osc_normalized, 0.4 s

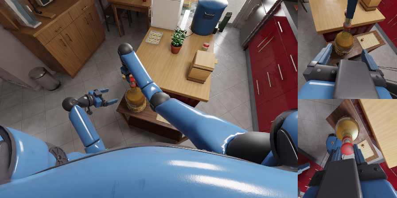R 590 95 1135, 0 0 -100, 69 -72 0, 39. L 469 224 1124, 53 -63 -57, -77 -64 0, 94. Camera 95 -3 1752, 47 -2 -88, -4 -100 0

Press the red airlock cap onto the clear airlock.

[-0.006, -0.005, -0.076, 0.000, 0.000, 0.000, 0.37, 0.000, 0.000, 0.000, 0.000, 0.000, 0.000, -1.00]
